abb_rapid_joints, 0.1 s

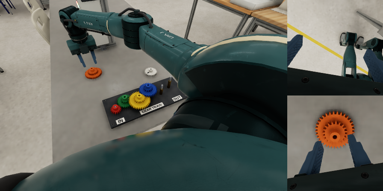R joints 84 21 -87 36 -94 86 -146, 640 -263 73, 0 0 -100, -32 -95 0, 45. L joints -12 125 31 103 127 -95 29, 376 347 339, 0 0 -100, 0 -100 0, 110. Torso joints 303. Base. Head -48 52. Camera 80 -56 475, 42 -46 -78, -74 -68 0
T_ROB_R: MoveAbsJ [84.5,21.0,-86.8,36.1,-94.0,86.5,-146.3], vmax, fine, tool0;
T_ROB_R: g_MoveTo 44.7;
T_ROB_L: MoveAbsJ [-12.2,125.5,30.6,103.3,127.2,-94.9,28.6], vmax, fine, tool0;
T_ROB_L: g_MoveTo 110.0;
Set_torso [303.4];
Set_base [0.0,0.0,0.0];
Set_head [-47.5,51.6];

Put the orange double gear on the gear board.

T_ROB_R: MoveAbsJ [83.8,20.7,-86.9,35.5,-94.1,85.8,-146.6], vmax, fine, tool0;
T_ROB_R: g_MoveTo 39.7;
T_ROB_L: MoveAbsJ [-12.3,125.5,30.6,103.3,127.3,-94.9,28.6], vmax, fine, tool0;
Set_base [-0.1,-0.2,0.0];
